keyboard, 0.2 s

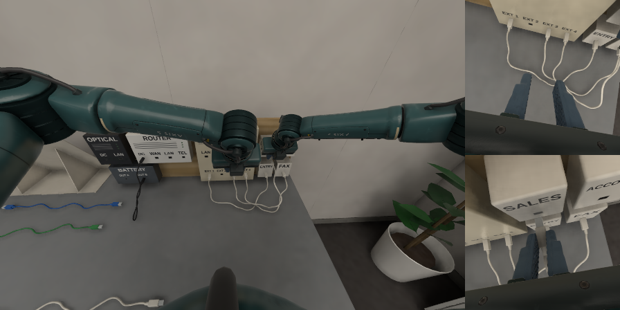R 154 370 490, -2 85 53, 100 0 4, 12. L 6 306 347, -2 85 52, 100 0 5, 30. Base. Camera 1334, 0 60 80, 100 0 0

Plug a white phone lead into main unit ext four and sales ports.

R> r2 w4 x11
